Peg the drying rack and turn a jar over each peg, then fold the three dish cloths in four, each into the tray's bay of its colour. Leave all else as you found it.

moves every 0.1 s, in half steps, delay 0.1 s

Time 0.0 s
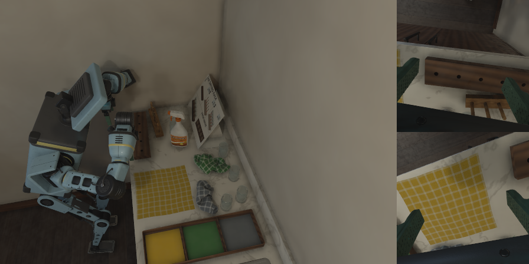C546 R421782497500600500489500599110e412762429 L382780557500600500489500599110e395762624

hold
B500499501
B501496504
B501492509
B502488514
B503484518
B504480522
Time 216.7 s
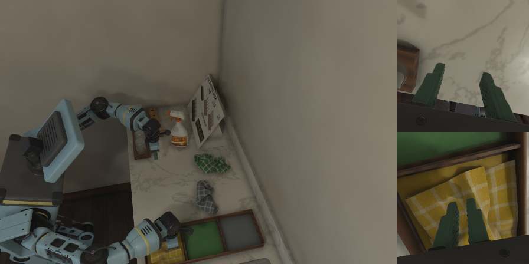C546 R474836399500600500522500402004e412770354 L445814517500600500522500402048e376757551

R496520514
R498524504
R500526500
R499524497
R501516492
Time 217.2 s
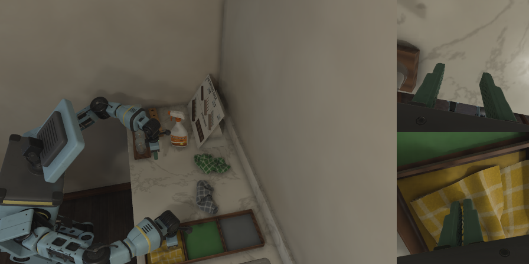C546 R473841401500600500522500402004e413773355 L445814517500600500522500402048e376757551

R504504485
R505500483
R503498482
R503498482
R505498483
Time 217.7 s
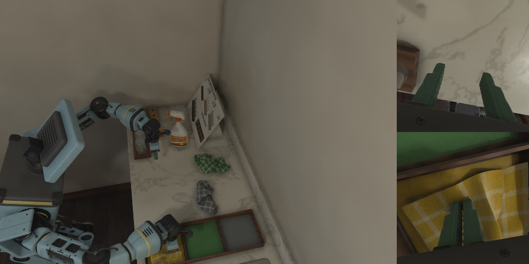C546 R474843397500600500522500402004e412773354 L445814517500600500522500402048e376757551

R506500481
R504500480
R504500480
R505500483
hold
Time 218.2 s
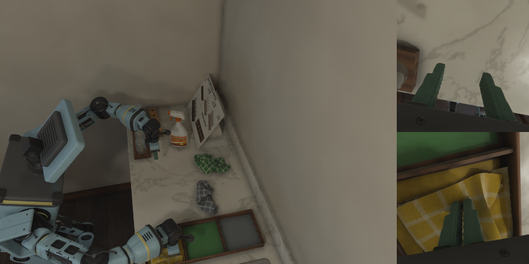C546 R475842392500600500522500402004e411773352 L445814517500600500522500402048e376757551

hold
hold
hold
hold
R500488500
R500474500
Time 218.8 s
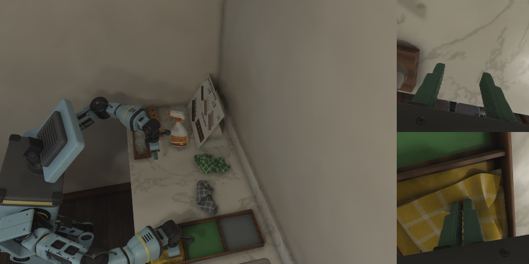C546 R476842391500600500522500402004e411774351 L445814517500600500522500402048e376757551

R501468498
R500468500
R500464504502500496500
R502458512503500493505
R506454522503500488500
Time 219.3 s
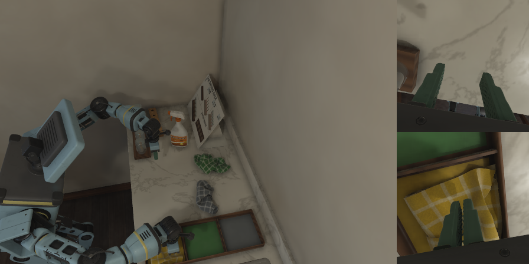C546 R476833392502600500522500402004e410770350 L445814517500600500522500402048e376757551

R508454532503500484504
R510454537504500480500
R510454537505500478504
R510452537505500478500e492472499
R508452536504500480504
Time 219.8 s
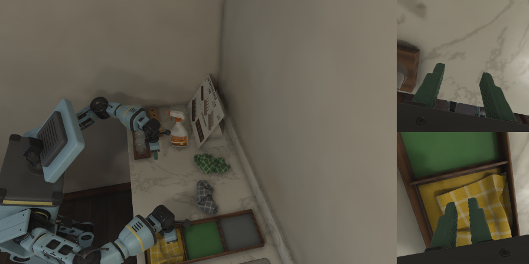C546 R478820401519598504522500402016e409765349 L445814517500600500522500402048e376757551

R508452536504500480500
R509456534504500480500
R506472522503500488500
R501492507502500496500
hold
